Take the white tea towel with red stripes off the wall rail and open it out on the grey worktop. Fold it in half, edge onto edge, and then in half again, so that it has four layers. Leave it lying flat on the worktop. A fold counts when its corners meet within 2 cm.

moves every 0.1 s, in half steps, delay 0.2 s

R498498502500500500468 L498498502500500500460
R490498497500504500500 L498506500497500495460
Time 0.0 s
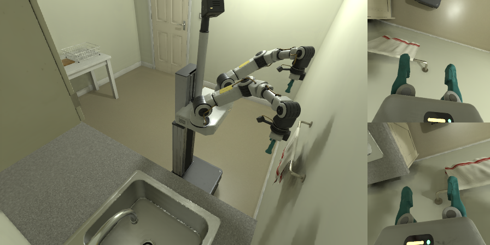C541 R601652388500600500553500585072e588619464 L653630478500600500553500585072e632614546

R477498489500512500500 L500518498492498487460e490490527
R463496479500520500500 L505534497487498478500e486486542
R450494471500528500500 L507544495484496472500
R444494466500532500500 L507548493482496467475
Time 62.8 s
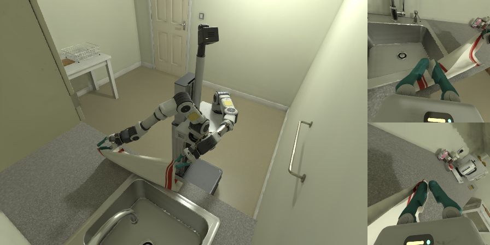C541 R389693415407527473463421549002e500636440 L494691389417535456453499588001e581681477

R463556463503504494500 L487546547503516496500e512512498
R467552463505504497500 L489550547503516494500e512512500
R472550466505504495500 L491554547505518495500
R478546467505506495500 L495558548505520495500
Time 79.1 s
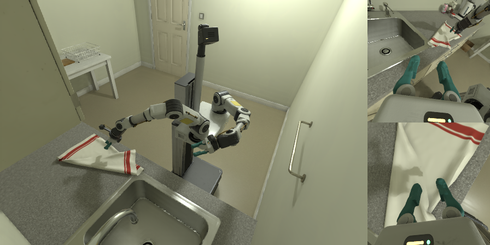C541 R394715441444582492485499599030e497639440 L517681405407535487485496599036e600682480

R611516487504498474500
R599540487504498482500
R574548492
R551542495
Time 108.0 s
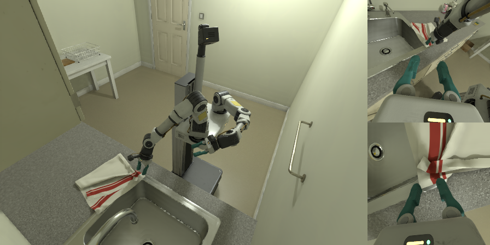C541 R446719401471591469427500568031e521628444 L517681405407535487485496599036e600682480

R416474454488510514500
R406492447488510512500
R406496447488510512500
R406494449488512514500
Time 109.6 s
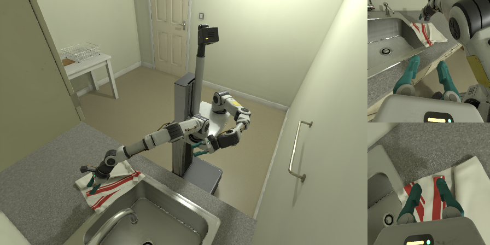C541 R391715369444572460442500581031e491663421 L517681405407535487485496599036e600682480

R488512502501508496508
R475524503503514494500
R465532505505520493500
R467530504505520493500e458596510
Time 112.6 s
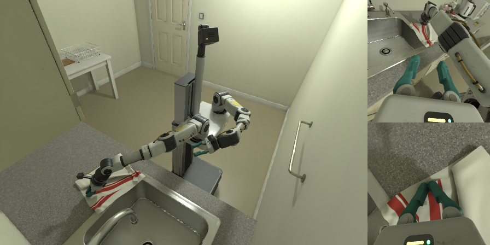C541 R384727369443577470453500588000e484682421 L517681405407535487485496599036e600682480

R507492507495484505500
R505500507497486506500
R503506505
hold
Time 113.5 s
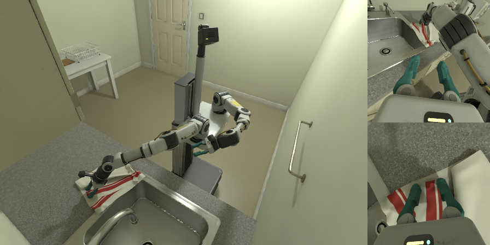C541 R385726370444574464446500584033e486677419 L517681405407535487485496599036e600682480

R502510502
R504510503
R504508503
R502498502
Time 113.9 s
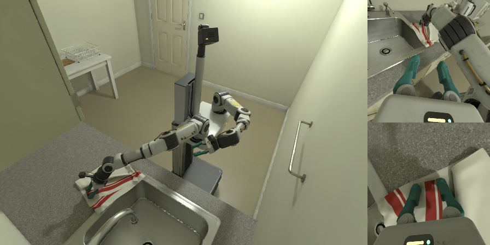C541 R385728370443574464446500584033e486678419 L517681405407535487485496599036e600682480

R502498502
hold
hold
hold
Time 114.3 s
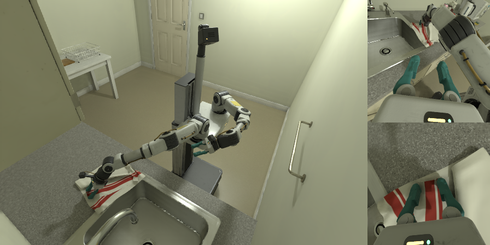C541 R385728370444574464446500584033e486678419 L517681405407535487485496599036e600682480

R502498502
R502498502500500500490
R502498502500500500490
R502500502500500498490
hold
R502498502500500500490
R502498502500500500490
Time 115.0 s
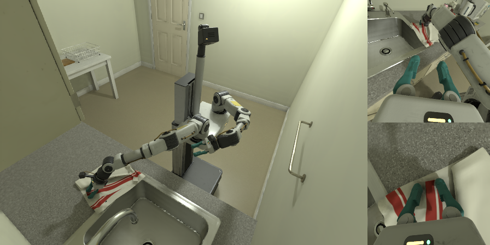C541 R385728370444575464446500584023e486678419 L517681405407535487485496599036e600682480

R502498502500500500490
hold
R504498503498500500493
R504498503498500500493
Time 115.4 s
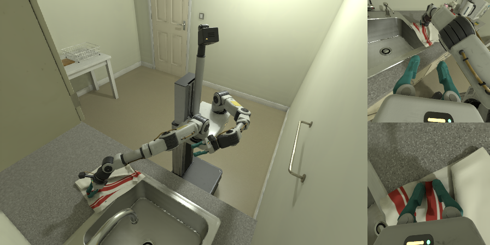C541 R385728370444575464446500584013e486678419 L517681405407535487485496599036e600682480

hold
R502498502500500502495
hold
hold
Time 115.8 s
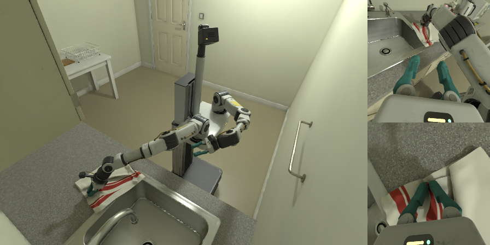C541 R385728370444575463446501584002e486678419 L517681405407535487485496599036e600682480

hold
hold
R506486497500496500500
R510472489500492500500
R512464486500490500500
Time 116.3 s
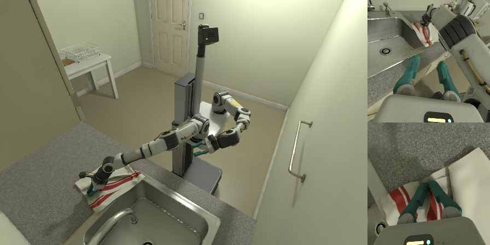C541 R385728369444574463445500583002e486677419 L517681405407535487485496599036e600682480

R512466488500490500500
R509478493
hold
hold
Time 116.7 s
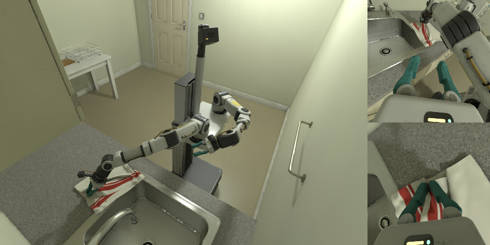C541 R387722367447574460440500580002e487675420 L517681405407535487485496599036e600682480

hold
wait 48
R497510510500504500500
R492522517500508500500
R487530520500510500500
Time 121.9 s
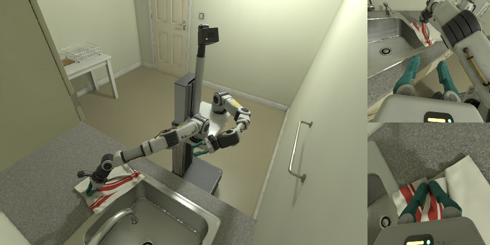C541 R387722367446574460441500580002e486675420 L517681405407535487485496599036e600682480

R489528521500510500500
R494516515
hold
hold
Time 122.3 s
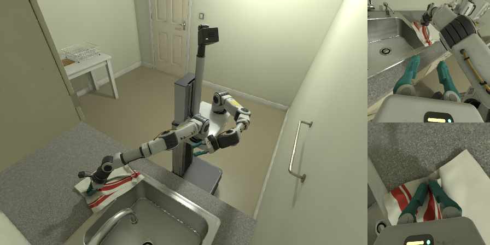C541 R384728370444575463446500584002e485678420 L517681405407535487485496599036e600682480

hold
R502500502500500500540
R502498502500500500540
R502498502500500500540
R502498502500500500540
R502498502500500500532
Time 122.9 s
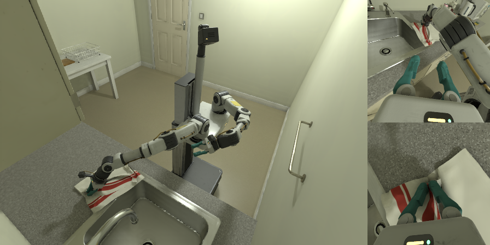C541 R384728370444575464446500584007e485678420 L517681405407535487485496599036e600682480

hold
hold
hold
hold
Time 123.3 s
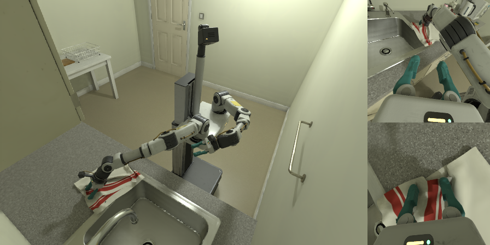C541 R384728370444575464446500584049e485678420 L517681405407535487485496599036e600682480

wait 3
R504492503
R505472507
R506452517
R511442538500502500500
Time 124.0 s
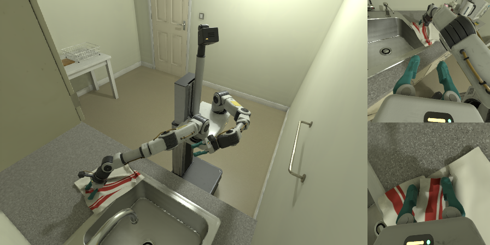C541 R384726370444575464446500584049e486677420 L517681405407535487485496599036e600682480

R518448561502506498500
R528466579503508494500
R532484593503510494500
R533494599503512494500e534448505
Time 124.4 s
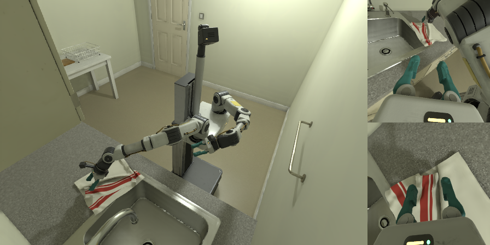C541 R388717381444575466448500586049e492664420 L517681405407535487485496599036e600682480

R531502595505510493500
R528518587505510493500
R526536572
R520546547502504498500
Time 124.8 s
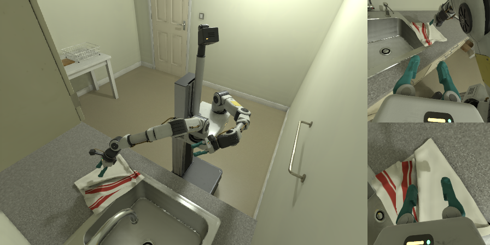C541 R394717400445578471454500589049e497654422 L517681405407535487485496599036e600682480

R511544526
R505528511
hold
hold
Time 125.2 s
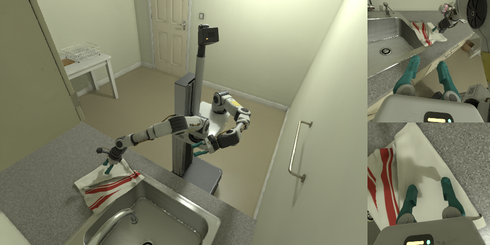C541 R396726406445579473456500590049e497653423 L517681405407535487485496599036e600682480

hold
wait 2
R500498500
hold
hold
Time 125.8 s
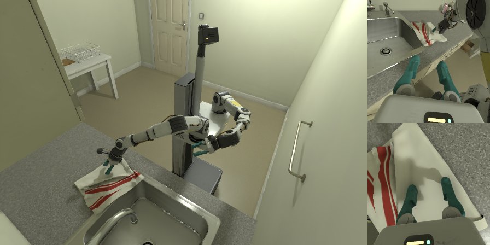C541 R396726406445579473456500590049e497653423 L517681405407535487485496599036e600682480

hold
R502502500
R502506500
R502510502
R502510502
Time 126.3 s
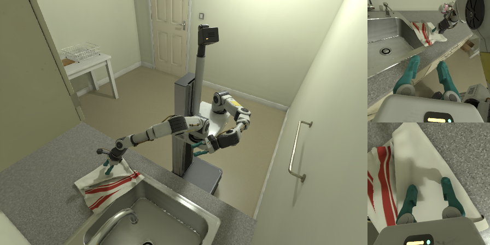C541 R396727406445579473456500590049e497654423 L517681405407535487485496599036e600682480

R502510502
R502510502
R502510502
R502498502
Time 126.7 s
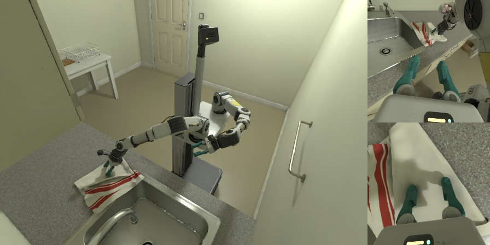C541 R396728406445579473456500590049e496654423 L517681405407535487485496599036e600682480

hold
hold
hold
hold
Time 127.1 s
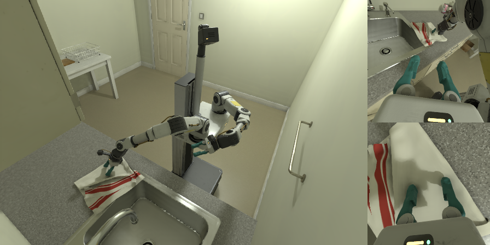C541 R396728406445579473456500590049e496654423 L517681405407535487485496599036e600682480

hold
R500500502
R500502502
R499506508
R495504524
R488504543500502498500
R482504560
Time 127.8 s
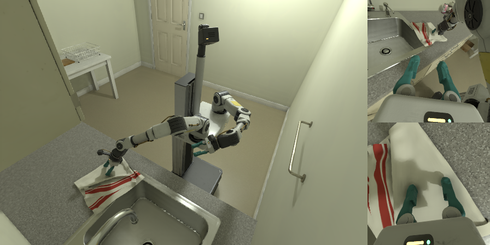C541 R396728407445579473456500590049e495654424 L517681405407535487485496599036e600682480

R478504572
R477504576500500500500
R480504572
R484504558
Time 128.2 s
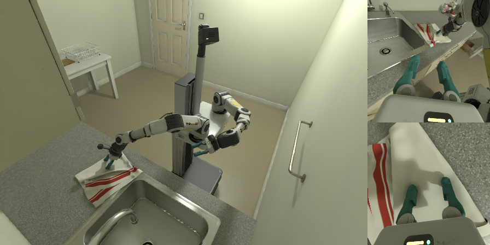C541 R392728420445579473457500590049e491653429 L517681405407535487485496599036e600682480

R491504539
R495504522
hold
hold
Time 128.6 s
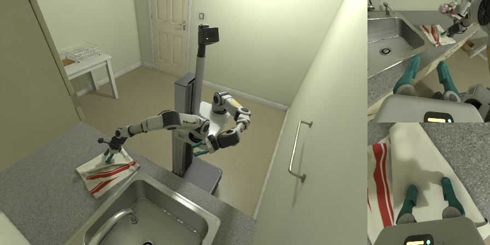C541 R389728428445579473456500590049e488653432 L517681405407535487485496599036e600682480

R498480498
R494456487
R487436464498496502500
R482436443497492506500
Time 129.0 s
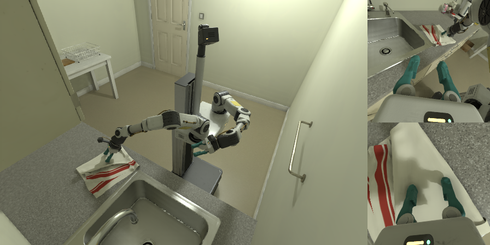C541 R388725427445579473457500590049e489652432 L517681405407535487485496599036e600682480

R476456422495488509500
R472480407492486513500
R470492399490484515500
R471494401490484517500
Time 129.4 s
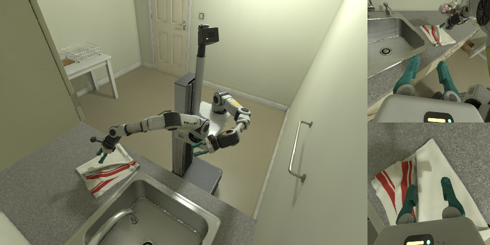C541 R384716412443575467450501587049e488654430 L517681405407535487485496599036e600682480

R477494420492486513500
R484494441494490511500
R492496467
R499498490497498504500
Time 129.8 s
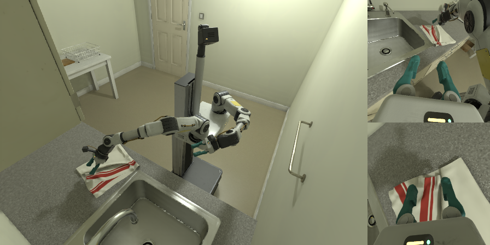C541 R378715395441568458442500582049e485661429 L517681405407535487485496599036e600682480

hold
hold
hold
R479516521500498500491
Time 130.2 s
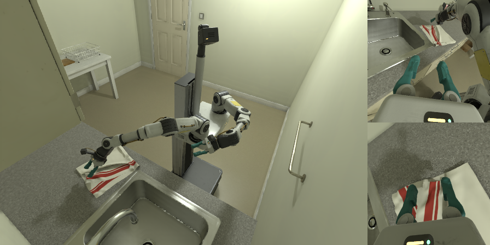C541 R378715394440567457441500581049e485661429 L517681405407535487485496599036e600682480

R458536541500494500500
R453556546
R465560536498496500500
R483548520
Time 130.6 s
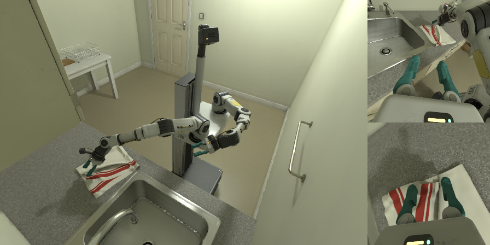C541 R371722400441568455439500579049e478668433 L517681405407535487485496599036e600682480

R497528510
hold
R502508502
hold
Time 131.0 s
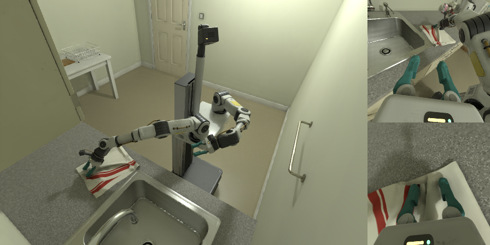C541 R369728402441567454439500579040e475672435 L517681405407535487485496599036e600682480

hold
R512508489500500498533
R519508478e513500480
R519506480
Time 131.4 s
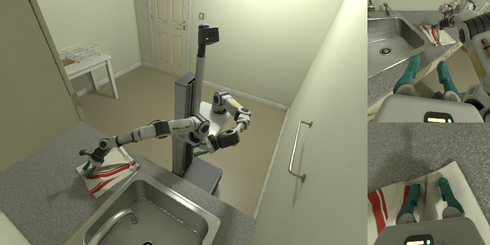C541 R369728402441567455439500579040e475672435 L517681405407535487485496599036e600682480

hold
hold
hold
hold
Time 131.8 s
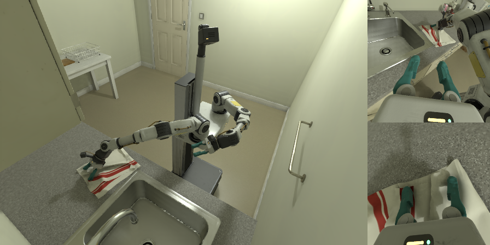C541 R371729399442567454439500579072e477672433 L517681405407535487485496599036e600682480

R502502500
hold
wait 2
R504482503
R510462499
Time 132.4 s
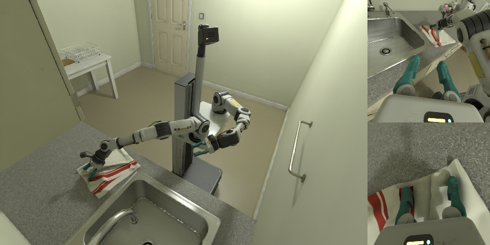C541 R371729399442567454439500579072e477672433 L517681405407535487485496599036e600682480

R526452489502504498500
R543456480503508496500
R548466474503510496500
R541480479503510496500
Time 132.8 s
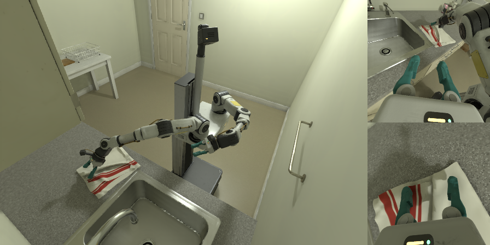C541 R376721397441568456441501580072e481665430 L517681405407535487485496599036e600682480

R524492489
R510498497
hold
hold
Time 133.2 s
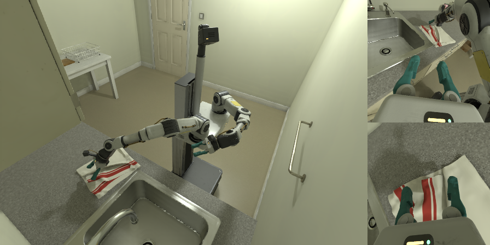C541 R381719394441570460444501583072e487661427 L517681405407535487485496599036e600682480

hold
R488504511500496502460
R473510520499494504460
R457520532497492504460
R453526536495490503500
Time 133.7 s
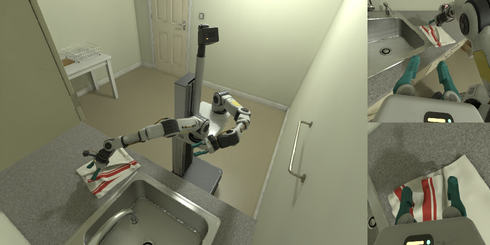C541 R379719395441569459443500582072e484663428 L517681405407535487485496599036e600682480

R466532528
R488532512498496502473
R501526504
R504518501500500502500
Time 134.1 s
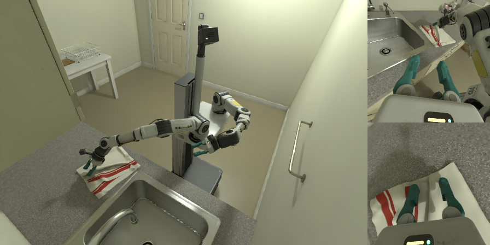C541 R371725400442568455439501579032e477670433 L517681405407535487485496599036e600682480

R502510502
R502506502500500500492
R502506500500500498490
R502504500500500498505
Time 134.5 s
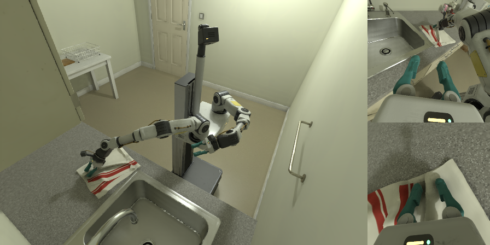C541 R371728401441567455439500579024e476671434 L517681405407535487485496599036e600682480

R504504499500500500509
hold
hold
R502504500
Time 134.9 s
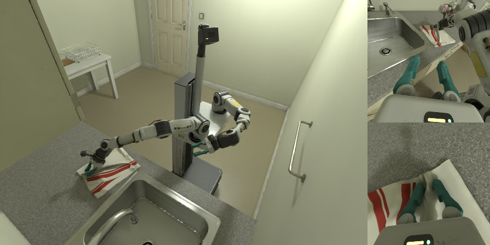C541 R371728401441567455439499579017e477670434 L517681405407535487485496599036e600682480

hold
hold
hold
R502498500500500500500
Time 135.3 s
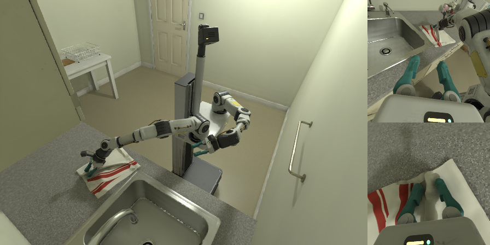C541 R371728400441567455439500579026e476670434 L517681405407535487485496599036e600682480

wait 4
R502500502500500500540
R502502502500500500540
R502504502500500498540
R502504502500500498540
R502504502500500498540
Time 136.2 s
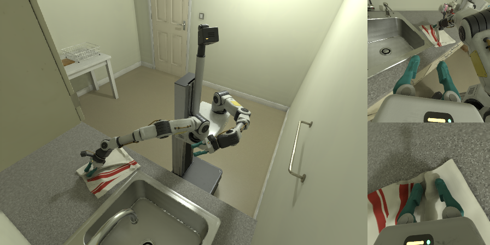C541 R371728400441567454439500579026e476670434 L517681405407535487485496599036e600682480

R502504500500500500531
hold
hold
hold
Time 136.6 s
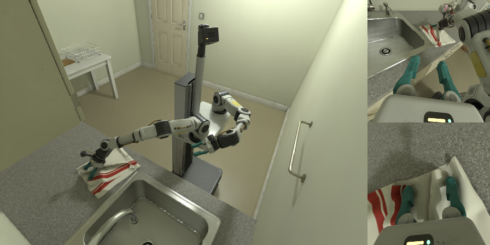C541 R371728400441567455439500579066e476671434 L517681405407535487485496599036e600682480

hold
R504500499
R512502489
R519502480
